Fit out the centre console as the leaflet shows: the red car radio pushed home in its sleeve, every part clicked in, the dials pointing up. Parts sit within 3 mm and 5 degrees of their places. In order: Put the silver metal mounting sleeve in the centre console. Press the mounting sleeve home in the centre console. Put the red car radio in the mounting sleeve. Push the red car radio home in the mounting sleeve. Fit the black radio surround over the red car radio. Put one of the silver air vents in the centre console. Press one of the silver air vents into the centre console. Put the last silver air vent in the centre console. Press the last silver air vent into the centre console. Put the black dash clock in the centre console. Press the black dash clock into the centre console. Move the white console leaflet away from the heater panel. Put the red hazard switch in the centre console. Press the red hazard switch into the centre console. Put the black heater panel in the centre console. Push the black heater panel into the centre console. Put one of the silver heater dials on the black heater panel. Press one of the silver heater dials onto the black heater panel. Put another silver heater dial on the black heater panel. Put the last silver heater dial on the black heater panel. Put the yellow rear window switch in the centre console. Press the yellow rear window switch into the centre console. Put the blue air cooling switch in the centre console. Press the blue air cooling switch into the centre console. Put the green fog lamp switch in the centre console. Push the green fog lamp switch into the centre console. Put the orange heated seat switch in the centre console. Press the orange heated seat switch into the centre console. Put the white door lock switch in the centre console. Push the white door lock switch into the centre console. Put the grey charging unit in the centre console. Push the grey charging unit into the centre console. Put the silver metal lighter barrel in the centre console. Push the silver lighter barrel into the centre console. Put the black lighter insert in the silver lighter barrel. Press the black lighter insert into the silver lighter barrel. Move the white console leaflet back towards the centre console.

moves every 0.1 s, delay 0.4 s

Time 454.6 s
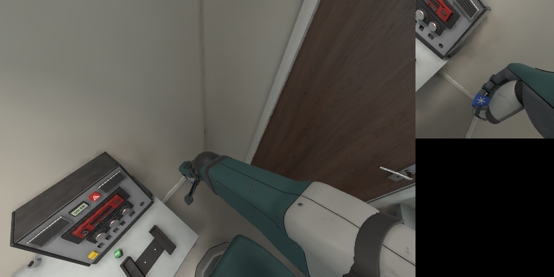C547 R481631312518598501426512567018t514530624i521564625m504564624e540533230 E542548

B553505576
B551504572
B547504566
B543503561
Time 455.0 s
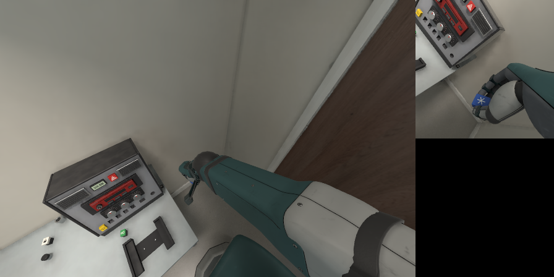C547 R481631312518598501426512567018t514530624i521564625m504564624e540533230 E542548

B539503555
B534503547
B528502540
B522502530
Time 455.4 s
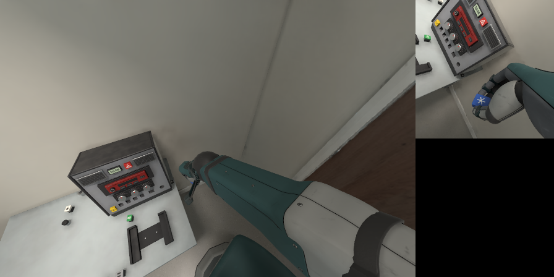C547 R481631312518598501426512566018t514530624i521564625m504564624e540533230 E542548

R500500499 B517502523
B511501515
R501499500 B505501507
hold
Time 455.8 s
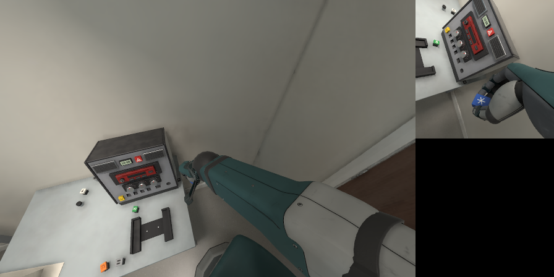C547 R481631312518598501426512566018t514530624i521564625m504564624e540533231 E542548

Rt503519494m501495498
R500500500
hold
hold
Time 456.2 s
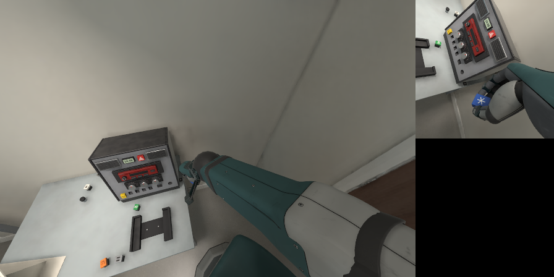C547 R481631312518598501426512567018t514530624i521564625m504564624e541533232 E542548

hold
hold
hold
R500501500 B500500500
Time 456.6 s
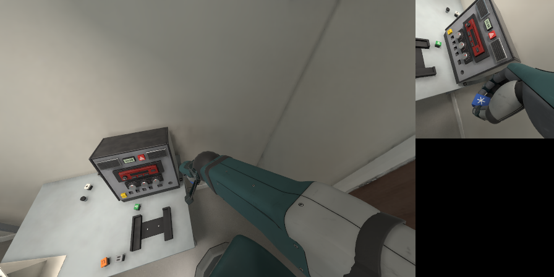C547 R482631312518598501426512567018t514530624i521564625m504564625e541533232 E542548

R500506500e500506500
R500513500e500514500
R500520500e500520500
R500525500e499522501
R500527499e499522502
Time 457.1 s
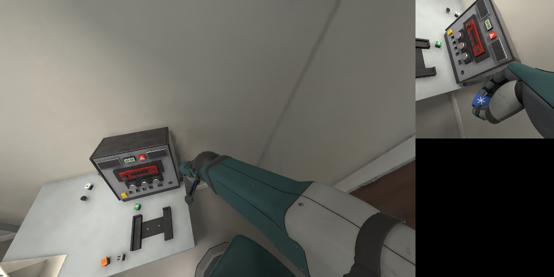C547 R482631312518598501426512567018t514530624i521564625m504564625e541533232 E542548

R501523500e500521501
R501520500e500520500
R500520500e500520500
R500519500e500520499
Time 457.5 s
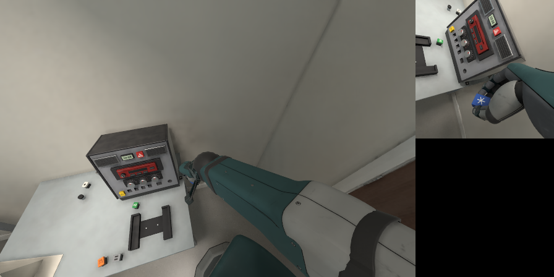C547 R481632312518598501426512567018t514530624i521564625m504564625e541533233 E542548

R500519500e500521499
R500520500e500521499
R500518499e501521499
R500512500e502517497
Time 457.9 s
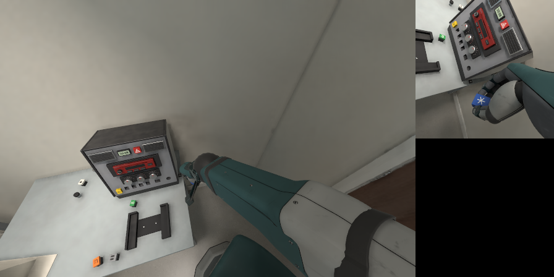C547 R482633312518598501426512567018t514530624i521564625m504564625e541533233 E542548

hold
hold
hold
hold
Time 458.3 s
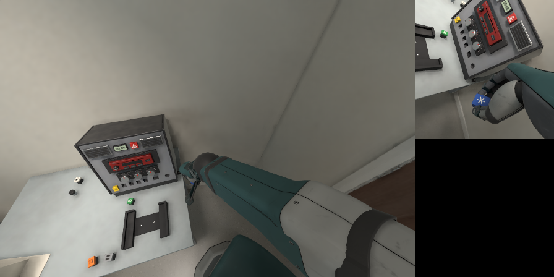C547 R482633312518598501426513567018t514530624i521564625m504564625e541533233 E542548

hold
R478509503504493501500
R456518506508486501500
R446523506509482500500
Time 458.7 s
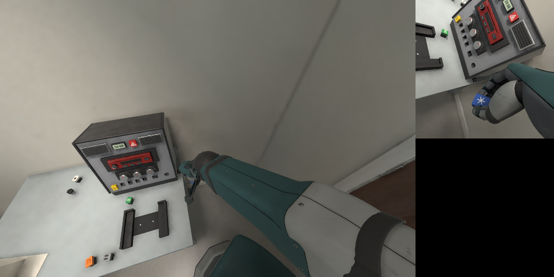C547 R482631312518598502426512567018t514530624i521564625m504564625e541533232 E542548

R446522502509482500500
R447520497509482500500
R446520494509481500500
R444521492509481499500
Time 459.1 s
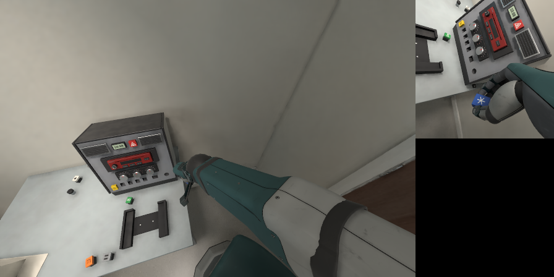C547 R473635314517598508420508560018t514530624i521564625m504564625e537534237 E542548

R443522491509481500500
R443522489510481500500
R444523487510482500500
R445524488511482500500
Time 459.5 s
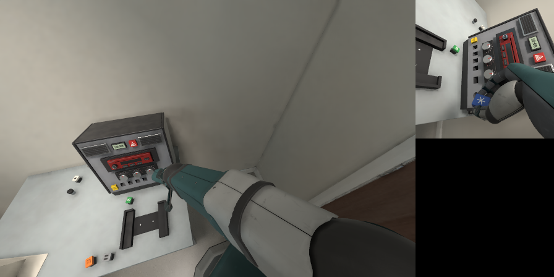C547 R451644315514596525407504537018t514530624i521564625m504564625e524539246 E542548

R446525490511483500500
R448527494510485500500
R452528498509487499500
R462525502508489499500
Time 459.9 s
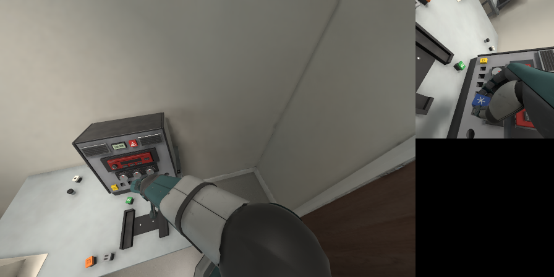C547 R428653312507591540401502512018t514530624i521564625m504564625e509547251 E542548

R472520504506492499500
R482514506504495500500
R488509508503498500500
R493505508
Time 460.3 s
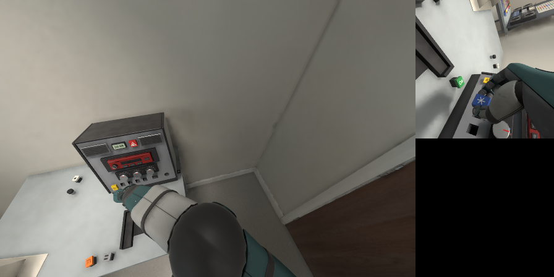C547 R406664311498585553401504490018t515530624i521564625m504564625e494559255 E542548

R496503507
R498502505
R499501504
R499500502
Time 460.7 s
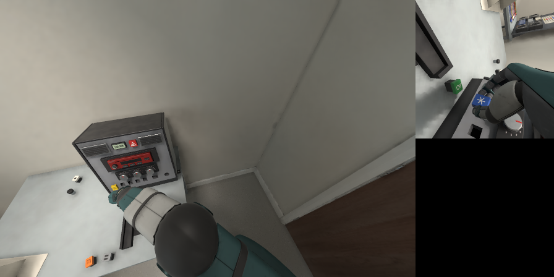C547 R398670314495581558402506483018t515530624i521564625m504564625e488568258 E542548

hold
hold
hold
R501501501502499501500
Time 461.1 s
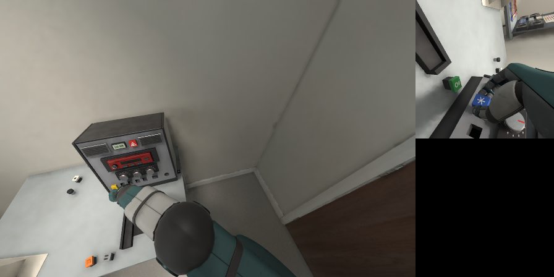C547 R396671316495581559402506483018t515530624i521564625m504564625e487570259 E542548

R501502502504498502500
R501503502504498502500
R501502502504498502500
R501502502505498502500
R501502503505498502500
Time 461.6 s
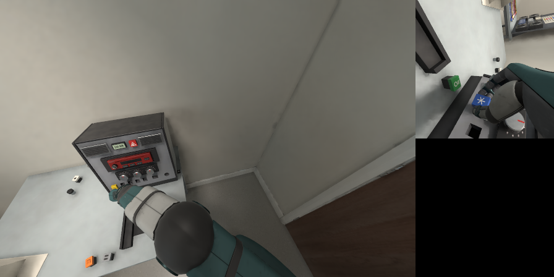C547 R396671317494580560402505482018t515530624i521564625m504564625e486570259 E542548

R500503503503499502500
R500502503502500501500
R500501504
R500501504
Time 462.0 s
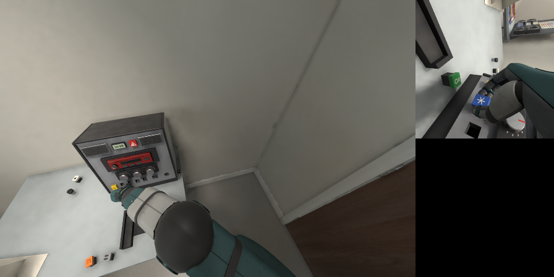C547 R396672318489575565402504480018t515530624i521564625m504564625e486570259 E542548

R500501503
R501500502
R502499502
R503500501
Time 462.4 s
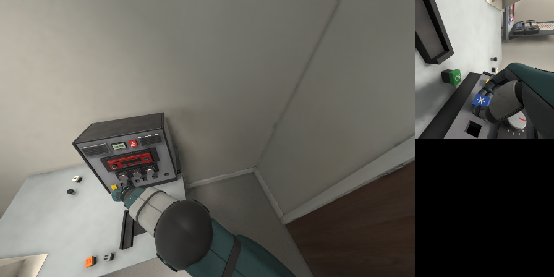C547 R396673320488574567402503479018t515530624i521564625m504564625e486571260 E542548

R502501501
R502502501
R501503501499501499500
R500503501498501499500
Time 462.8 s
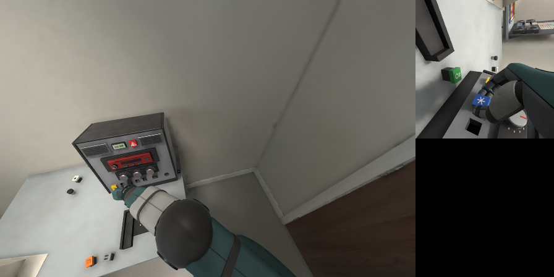C547 R396673321488573567402503480018t514530624i521564625m504564625e486572260 E542548

R500502502498501499500
R500500503498502499500
R500499503497502499500
R500499502497502498500
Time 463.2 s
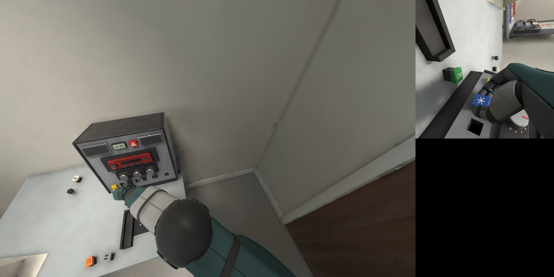C547 R396674321489574566402504480018t514531624i521564625m504564625e486572261 E542548

R499500503497502498500
R498499503497502499500
R499499504496502499500
R499499504496502498500
